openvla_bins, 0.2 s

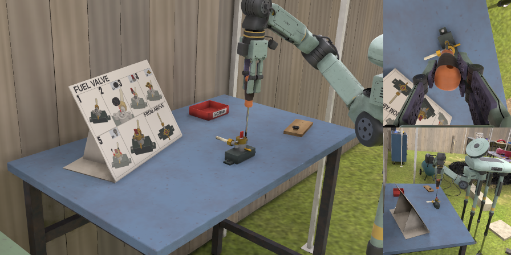R 183 -132 1475, -4 94 35, 43 33 -84, 32. Base. Camera 631, 3 -94 -35

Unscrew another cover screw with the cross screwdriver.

128 126 127 128 128 128 0 128 128 128
